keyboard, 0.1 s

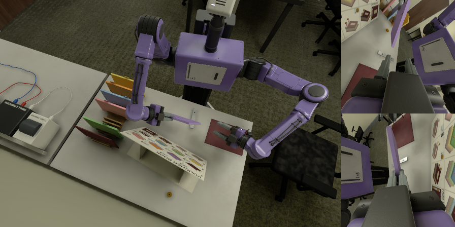R 5 835 387, 72 66 19, -25 51 -83, 9. L 249 861 339, -72 32 61, 26 -69 67, 42. Base. Camera 1048, 1 90 44, 100 -1 0

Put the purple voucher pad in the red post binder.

R> d21 f6 w2 i2 e1 l1 x9
